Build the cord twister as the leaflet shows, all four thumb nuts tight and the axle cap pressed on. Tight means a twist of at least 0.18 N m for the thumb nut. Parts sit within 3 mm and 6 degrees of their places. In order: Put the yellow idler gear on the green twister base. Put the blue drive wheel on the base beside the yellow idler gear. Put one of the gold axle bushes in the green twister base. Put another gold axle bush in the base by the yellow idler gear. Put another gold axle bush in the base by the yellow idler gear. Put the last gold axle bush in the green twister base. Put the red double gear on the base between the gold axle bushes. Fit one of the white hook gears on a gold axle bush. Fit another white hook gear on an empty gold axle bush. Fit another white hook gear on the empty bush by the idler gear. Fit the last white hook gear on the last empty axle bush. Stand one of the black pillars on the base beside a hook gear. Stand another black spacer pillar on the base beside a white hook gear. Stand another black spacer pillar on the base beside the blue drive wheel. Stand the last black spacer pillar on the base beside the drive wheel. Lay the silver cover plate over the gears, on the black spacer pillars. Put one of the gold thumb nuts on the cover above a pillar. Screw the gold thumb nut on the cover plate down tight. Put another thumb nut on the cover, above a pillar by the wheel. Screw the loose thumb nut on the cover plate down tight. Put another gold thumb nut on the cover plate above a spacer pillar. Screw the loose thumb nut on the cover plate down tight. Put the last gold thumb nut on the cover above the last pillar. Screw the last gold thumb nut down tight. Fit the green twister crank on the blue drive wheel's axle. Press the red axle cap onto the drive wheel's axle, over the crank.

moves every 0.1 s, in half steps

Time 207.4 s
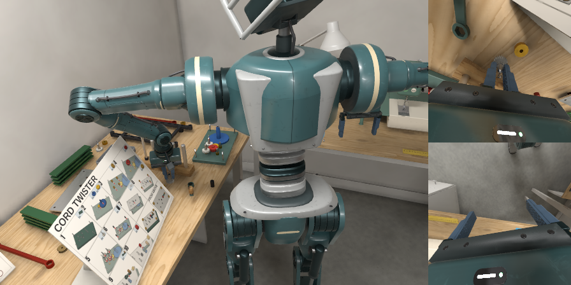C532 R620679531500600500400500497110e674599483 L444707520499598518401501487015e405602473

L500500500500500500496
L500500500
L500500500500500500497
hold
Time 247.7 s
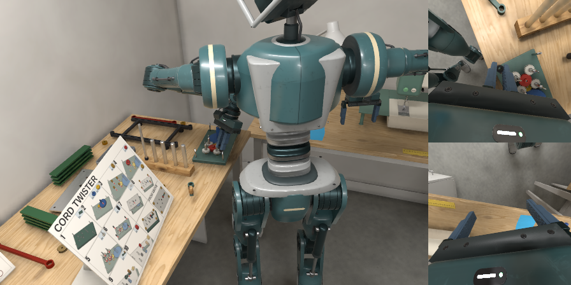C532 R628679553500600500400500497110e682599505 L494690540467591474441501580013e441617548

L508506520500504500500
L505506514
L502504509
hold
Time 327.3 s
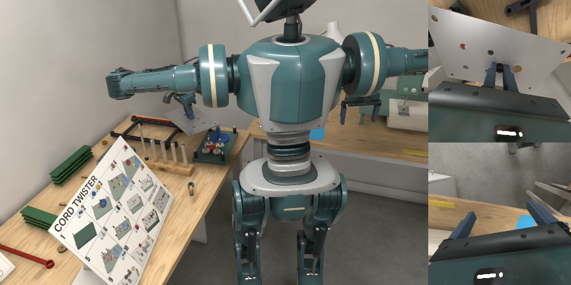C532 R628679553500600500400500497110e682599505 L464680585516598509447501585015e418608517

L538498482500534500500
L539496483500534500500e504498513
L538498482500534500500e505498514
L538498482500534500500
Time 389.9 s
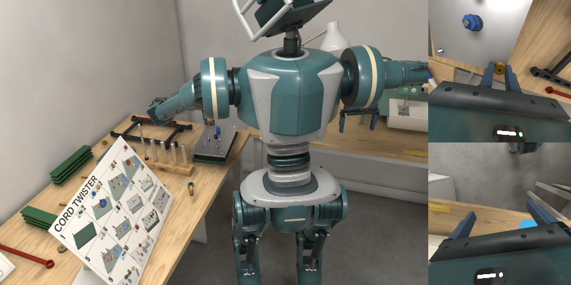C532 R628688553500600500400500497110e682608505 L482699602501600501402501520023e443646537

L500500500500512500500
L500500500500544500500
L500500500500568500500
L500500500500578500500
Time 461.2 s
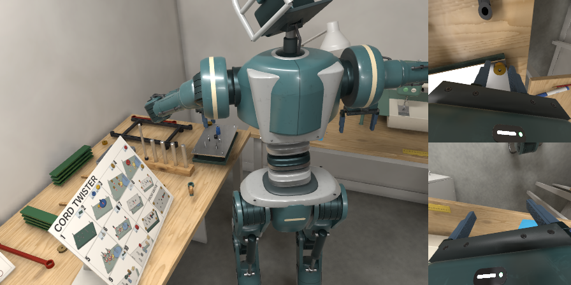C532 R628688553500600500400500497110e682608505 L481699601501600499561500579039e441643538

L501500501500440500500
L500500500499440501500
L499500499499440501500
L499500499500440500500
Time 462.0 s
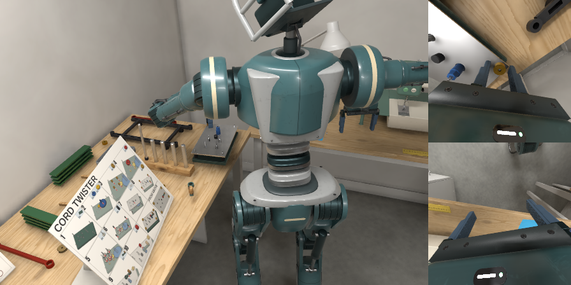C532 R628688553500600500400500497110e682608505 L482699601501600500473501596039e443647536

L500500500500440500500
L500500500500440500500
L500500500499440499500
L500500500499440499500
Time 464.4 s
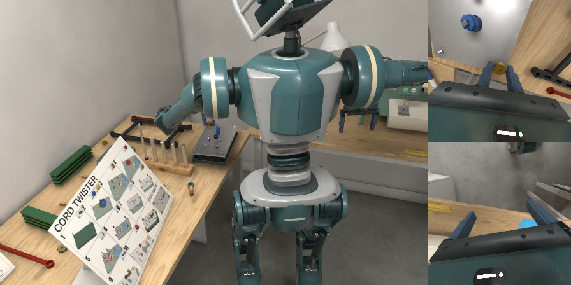C532 R628688553500600500400500497110e682608505 L482699602502600500402502521030e448654535

hold
L500500500500500500497
hold
L500500500500500500497
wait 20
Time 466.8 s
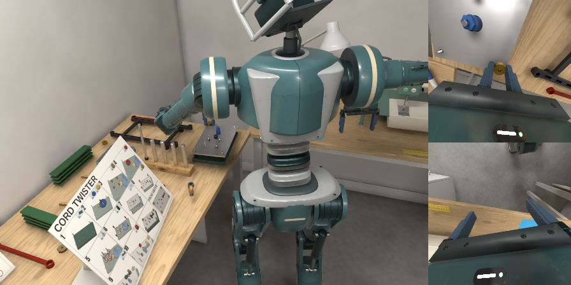C532 R628688553500600500400500497110e682608505 L482699602502600500402502521025e448654535

L500500500500518500500
L500500500500550500500
L500500500500572500500
L500500500500566500500
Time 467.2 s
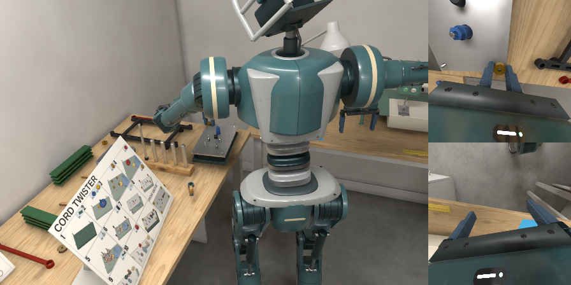C532 R628688553500600500400500497110e682608505 L482699601502600500414502551025e447652535

L500500500500544500500
L500500500501530499497
L500500500501526499497
L500500500500526500500
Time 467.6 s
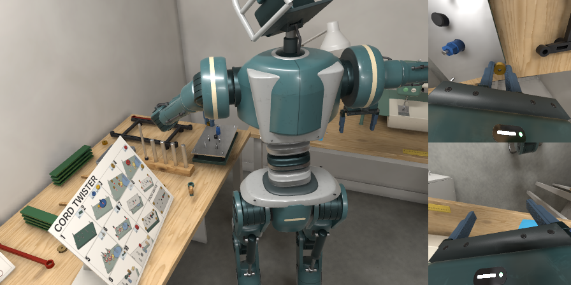C532 R628688553500600500400500497110e682608505 L482699601502600500431502573024e446650536

L500500500500528500500
L500500500500528500500
L500500500500526500500
L500500500500526500507
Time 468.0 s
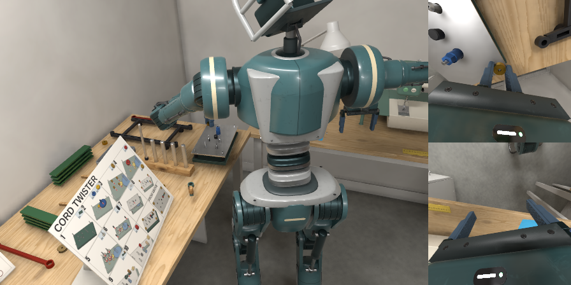C532 R628688553500600500400500497110e682608505 L482699601502600499447502585025e445649536

L500500500500528500500
L500500500500528500500
L500500500500526500500
L500500500500526500500
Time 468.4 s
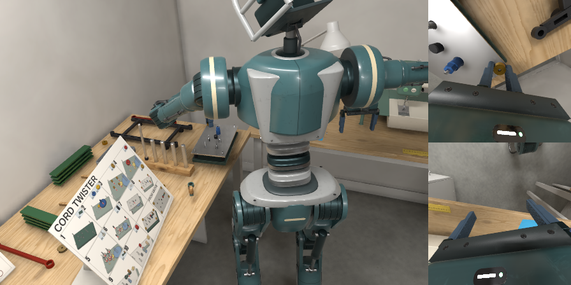C532 R628688553500600500400500497110e682608505 L482699601502600499463502593025e444648536

L500500500500526500500
L500500500500526500500
L500500500501526499500
L500500500501526499500
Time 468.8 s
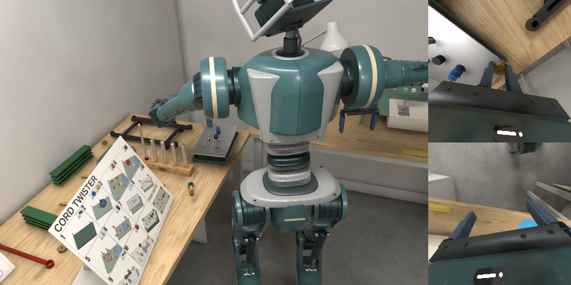C532 R628688553500600500400500497110e682608505 L482699601502600499485501599024e444647537

L500500500500526500500
L500500500500538500507
L500500500501558501500
L500500500501574501500
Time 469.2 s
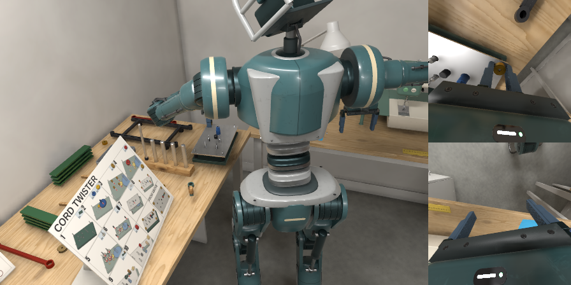C532 R628688553500600500400500497110e682608505 L482700601501600499516501599025e443646537

L500500500500568500507
L500500500501546499500
L500500500500530500500
L500500500500526500500
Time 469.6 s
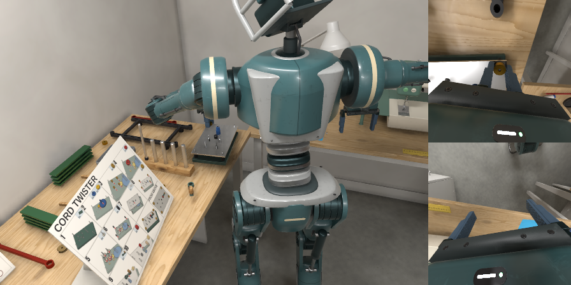C532 R628688553500600500400500497110e682608505 L481700601501600499552500586025e442644538

L500500500500526500500
L500500500500526500500
L500500500500526500500
L499500501500526500507
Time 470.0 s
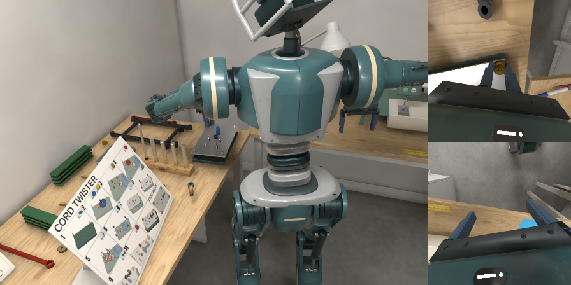C532 R628688553500600500400500497110e682608505 L481700601501600499568501573024e441643538

L499500501501526499500
L500500500501538499500
L500500500500560500500
L501500499500574500500
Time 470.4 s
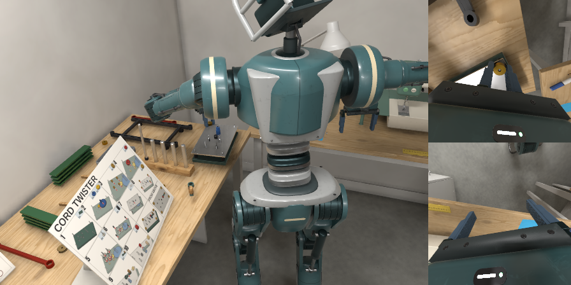C532 R628688553500600500400500497110e682608505 L481700601500600499587500549025e441642538

L500500500501566499507
L500500500501546499500
L500500500500530500500
L500498500500526500507
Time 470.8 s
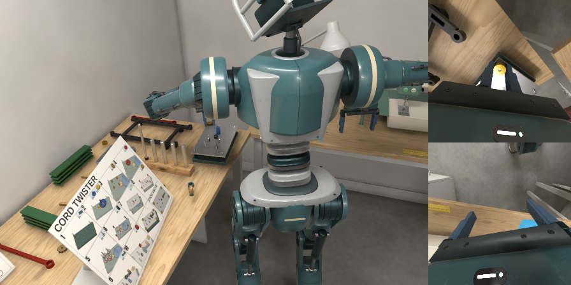C532 R628688553500600500400500497110e682608505 L481700601500600499599500513024e440640539

L500498500500526500500
L500500500501526499507
L500500500501526499500
L500500500500526500500
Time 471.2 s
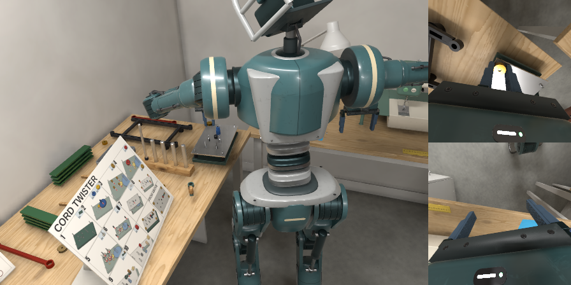C532 R628688553500600500400500497110e682608505 L481700601500600499600500493024e439639539

L500500500500528500500
L500500500500522500500
L500500500500510500507
hold
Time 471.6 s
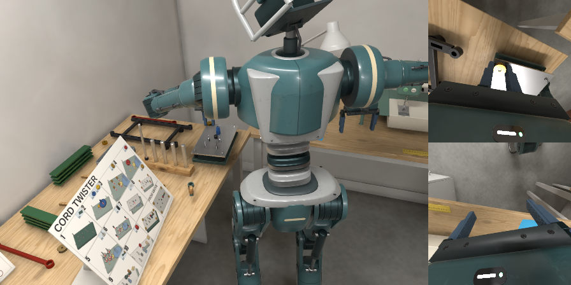C532 R628688553500600500400500497110e682608505 L481700601500600499598500479025e439639539

hold
hold
hold
L500500500500500500515
L500500500500500500514
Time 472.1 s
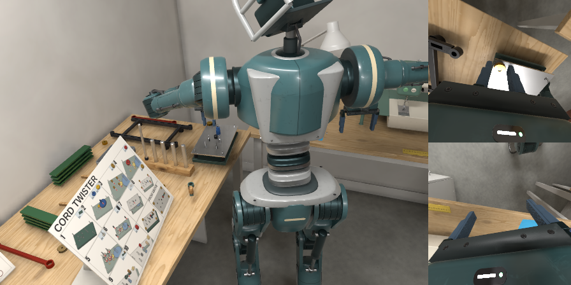C532 R628688553500600500400500497110e682608505 L481700601500600499598500479038e439639539

hold
hold
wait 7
L500500500500486500500
L500500500500462500500
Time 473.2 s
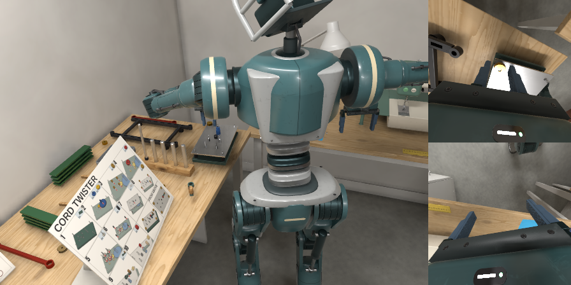C532 R628688553500600500400500497110e682608505 L481700601500600499599500483039e439639539

L500500500500444500500
L500500500500440500500
L500500500499440501500
L500500500499440501500
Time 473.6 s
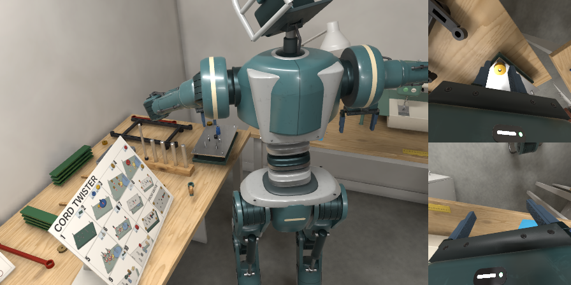C532 R628688553500600500400500497110e682608505 L481700601500600499596500527039e440641538

L501500501500438500500
L501500501500440500500
L500500500499440499500
L500500500499440499500
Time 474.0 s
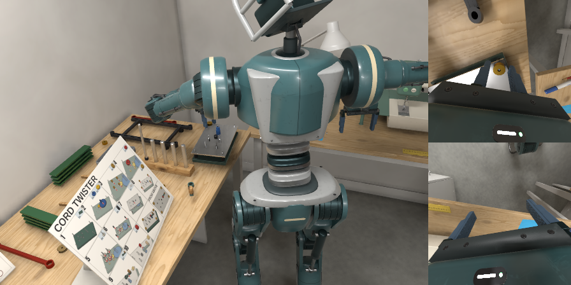C532 R628688553500600500400500497110e682608505 L481700601501600499574500567039e441643538

L500500500500438500500
L500500500500438500500
L500500500499440501500
L500500500499442501500
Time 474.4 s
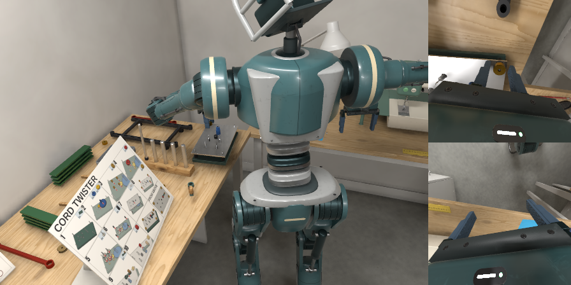C532 R628688553500600500400500497110e682608505 L481700601502600499535501593039e442645537

L500500500500440500500
L500500500500440500500
L500500500500440500500
L500500500500440500500
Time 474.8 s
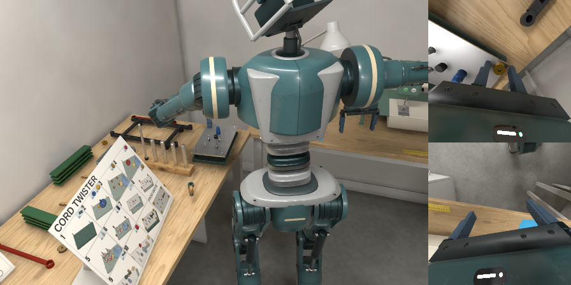C532 R628688553500600500400500497110e682608505 L482699601502600500490501599039e444648536

L500500500499440501500
L500500500499440501500
L500502500499440499500
L500500500500440500500
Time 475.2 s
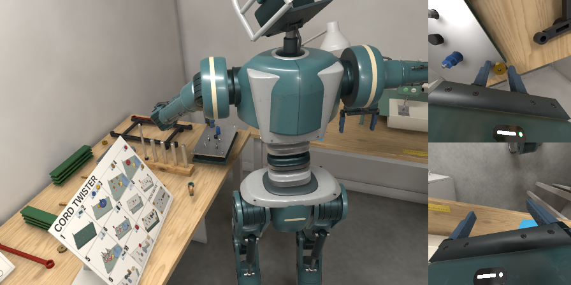C532 R628688553500600500400500497110e682608505 L482700601502600500447501585039e446650536

L500500500500438500500
L500500500500440500500
L500500500500440500500
L501500499500440500500
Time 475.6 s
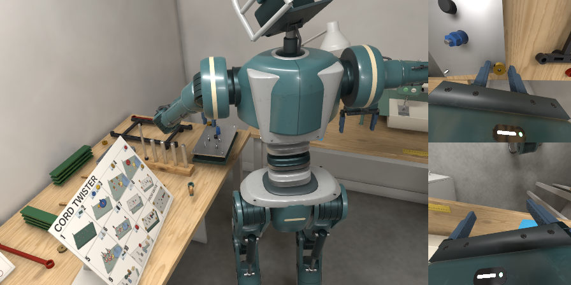C532 R628688553500600500400500497110e682608505 L482700601502600501414501551039e448653535

L500500500499440501500
L500500500497454500500
L500502500500478500500
hold
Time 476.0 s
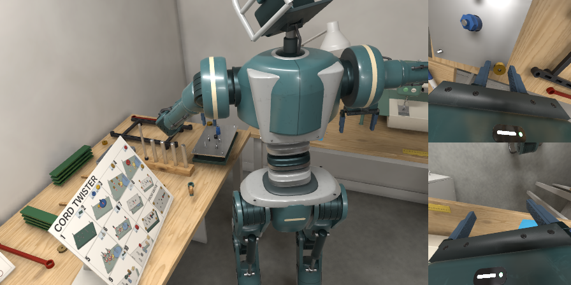C532 R628688553500600500400500497110e682608505 L482700602502600500402501521039e450655534

hold
hold
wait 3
L500500500500500500497
hold
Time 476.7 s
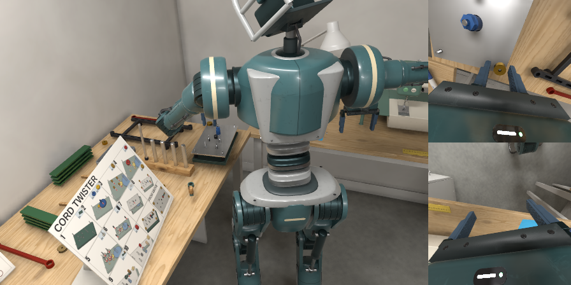C532 R628688553500600500400500497110e682608505 L482700602501600501402501521036e450655534

L500500500500500500497
hold
L500500500500500500497
hold
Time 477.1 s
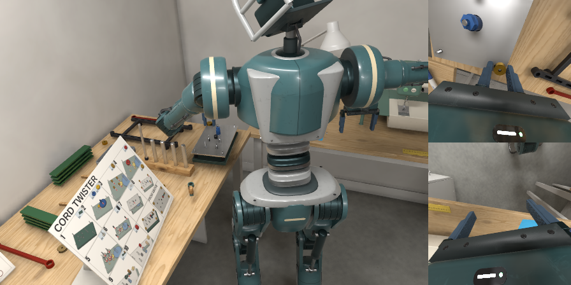C532 R628688553500600500400500497110e682608505 L482700602501600501402501521030e450655534

L500500500500500500497
hold
L500500500500500500497
hold
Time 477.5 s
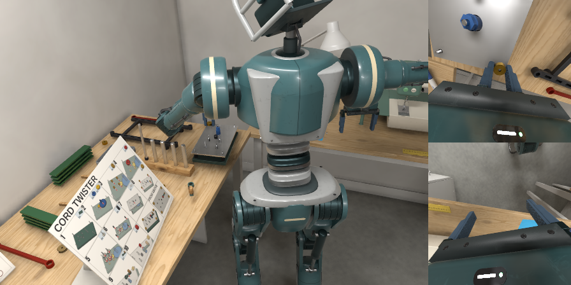C532 R628688553500600500400500497110e682608505 L482700602501600501402501521025e450655534

L500500500500500500497
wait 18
L500500500500518500500
L501500499500550500500
L500500500500572500500
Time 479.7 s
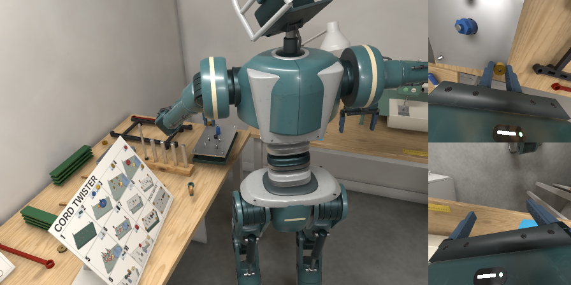C532 R628688553500600500400500497110e682608505 L482700601501600500407501537025e449654534

L500500500500568500500
L500498500500546500500
L500498500500532500500
L500500500501526499500
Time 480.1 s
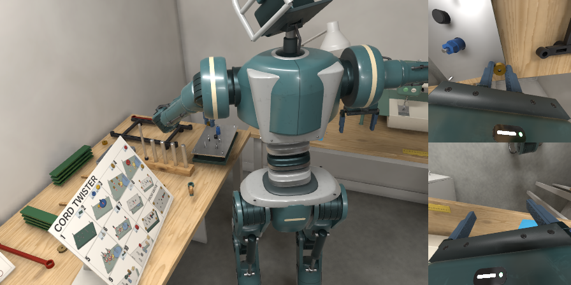C532 R628688553500600500400500497110e682608505 L482700601501600500429501570025e447652535

L500500500501526499500
L500500500500526500500
L500500500500526500497
L500500500500526500500
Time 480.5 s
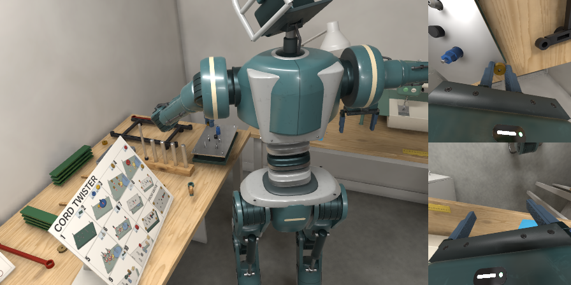C532 R628688553500600500400500497110e682608505 L482700601502600500444501583024e446651535

L500500500500526500497
L500500500500538500500
L500500500500562500500
L500500500500576500507
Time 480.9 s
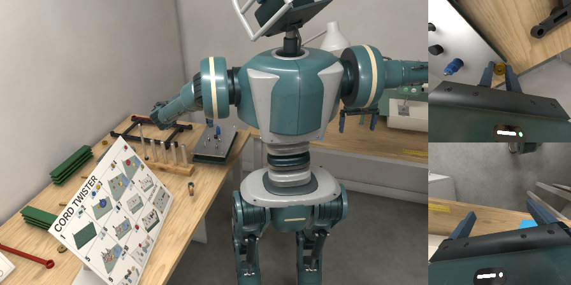C532 R628688553500600500400500497110e682608505 L482700601502600499473501596026e444649536

L500500500500566500500
L500500500500546500500
L501500499501532499500
L500500500501528499500
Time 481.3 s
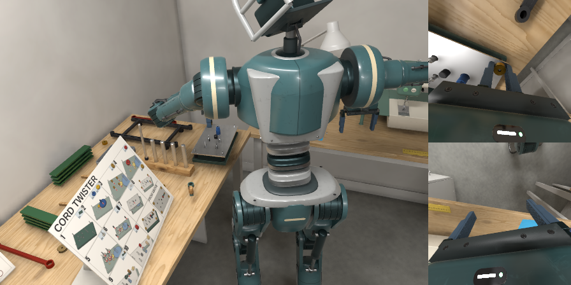C532 R628688553500600500400500497110e682608505 L482700601502600499511500599024e443647536

L499500499500526500507
L499500499500524500500
L500500500500526500500
L500500500500528500500
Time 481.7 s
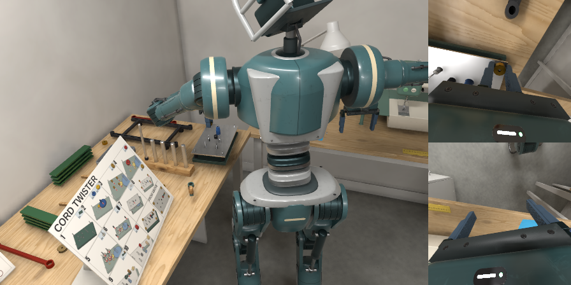C532 R628688553500600500400500497110e682608505 L481700601502600499530500595024e443646537

L500500500500528500500
L500500500501538501500
L500500500503560500500
L500498500501576499500
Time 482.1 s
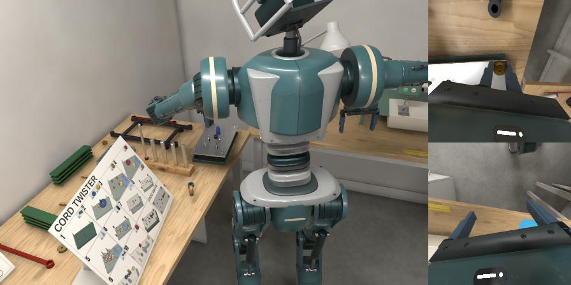C532 R628688553500600500400500497110e682608505 L481700601501600499559500581025e442644537

L500498500500560500507
L500500500500528500500
hold
hold
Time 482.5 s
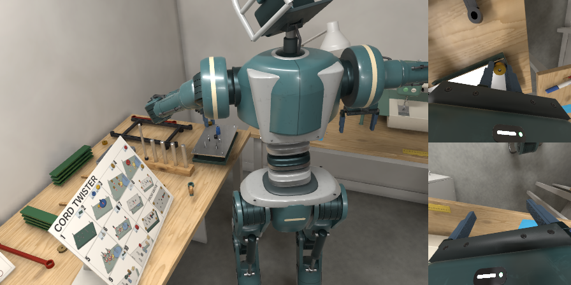C532 R628688553500600500400500497110e682608505 L481700601501600499579500562025e441643538

hold
hold
L500500500500500500515e503508497
L500500500500500500514
hold
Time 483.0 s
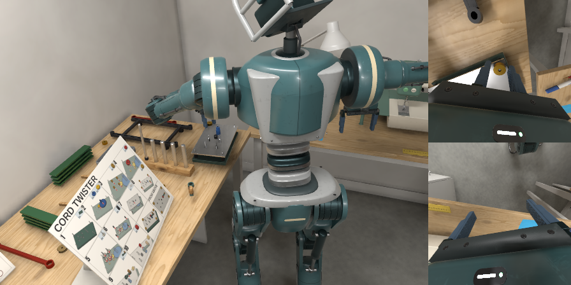C532 R628688553500600500400500497110e682608505 L481700601501600499579500562039e442644537

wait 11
L500500500500500500493
hold
L500500500500500500493
L500500500500500500493
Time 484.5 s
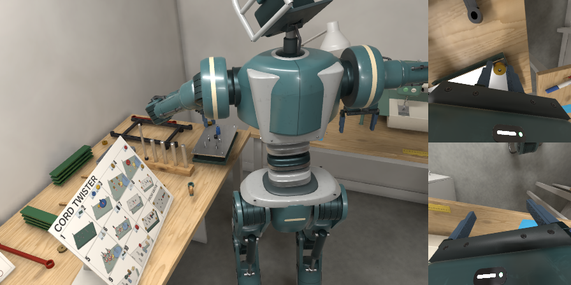C532 R628688553500600500400500497110e682608505 L481700601501600499579500562031e442644537

hold
L500500500500500500493
hold
L500500500500500500493
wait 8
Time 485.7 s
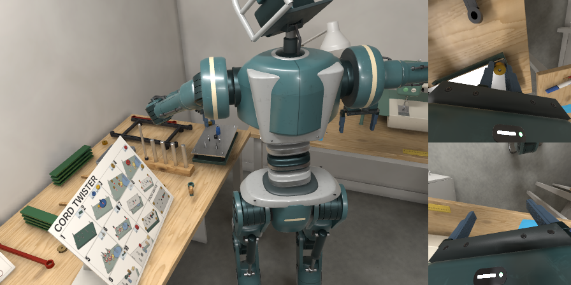C532 R628688553500600500400500497110e682608505 L481700601501600499579500562024e442644537

L500500500500504500500
L500500500500508500500
L500500500500510500500
L497500500500510500500
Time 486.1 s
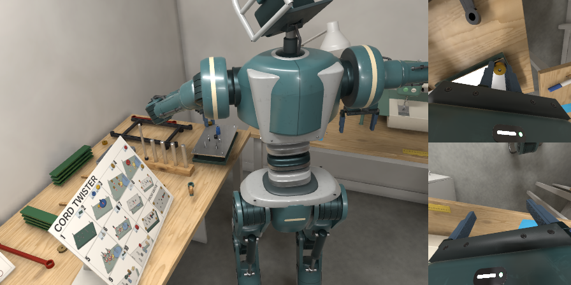C532 R628688553500600500400500497110e682608505 L481700601501600499582500557024e442644538

L499500501500508500500
hold
L499500501500502500500
L499498501500504500500
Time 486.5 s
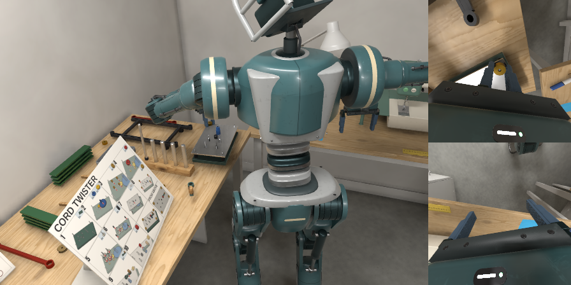C532 R628688553500600500400500497110e682608505 L481700601501600498584500554024e442644538

hold
L497498500503504500500
L497498500503506500500
L499498499500508500500
